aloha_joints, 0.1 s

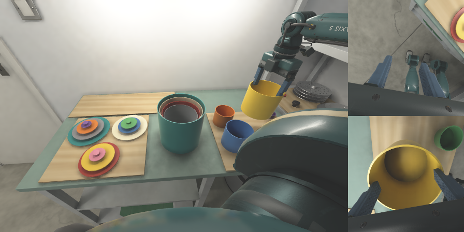R joints 33 114 -41 91 -70 85 -90, 282 -613 242, -1 0 -100, -97 25 1, 97. L joints 107 59 -88 107 -76 103 -130, 420 274 282, 0 0 -100, 0 -100 0, 50. Torso joints 371. Base. Head -35 42. Camera 98 -48 526, 61 -43 -67, -57 -82 0
[1.871, 1.032, -1.544, 1.874, -1.332, 1.794, -2.271, 0.46, 0.584, 1.994, -0.720, 1.587, -1.224, 1.485, -1.578, 0.89, 0.371, 0.000, 0.000, 0.000, -0.610, 0.733]

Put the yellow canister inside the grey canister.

[1.871, 1.032, -1.544, 1.874, -1.332, 1.793, -2.272, 0.46, 0.524, 1.965, -0.520, 1.649, -1.225, 1.584, -1.461, 0.91, 0.371, 0.000, 0.000, 0.000, -0.609, 0.733]
